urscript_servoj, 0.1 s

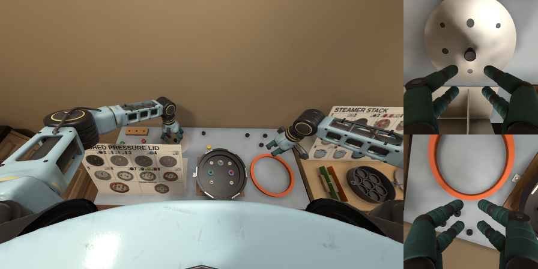R joints 65 81 -94 118 72 -67 -71, 365 -339 156, 1 0 -100, -38 92 0, 20, tips 19 -18 131, 19 18 131, -19 18 131, -19 -18 131. L joints 66 27 -99 69 84 -73 133, 465 154 72, -20 0 -98, -2 -100 0, 36, tips 18 26 131, 19 -26 131, -19 -26 131, -19 26 131. Torso joints 907. Base. Head 0 60. Camera 121 -1 730, 49 0 -87, 0 -100 0
servoj([1.1406, 1.4094, -1.6420, 2.0659, 1.2520, -1.1668, -1.2406]) # right
rq_move(210) # right
set_thumb([0.019, -0.018, 0.131]) # right
set_index([0.019, 0.018, 0.131]) # right
set_middle([-0.019, 0.018, 0.131]) # right
set_ring([-0.019, -0.018, 0.131]) # right
servoj([1.1521, 0.4698, -1.7284, 1.2102, 1.4732, -1.2665, 2.3222]) # left
rq_move(174) # left
set_thumb([0.018, 0.026, 0.131]) # left
set_index([0.019, -0.026, 0.131]) # left
set_middle([-0.019, -0.026, 0.131]) # left
set_ring([-0.019, 0.026, 0.131]) # left
set_torso([0.907])
set_base([0.000, 0.000, 0.0000])
set_head([-0.0006, 1.0523])

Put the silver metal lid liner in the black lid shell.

set_thumb([0.018, -0.017, 0.132]) # right
servoj([1.1460, 0.4649, -1.7303, 1.1974, 1.4654, -1.2564, 2.3163]) # left
set_base([0.000, 0.000, 0.0002])
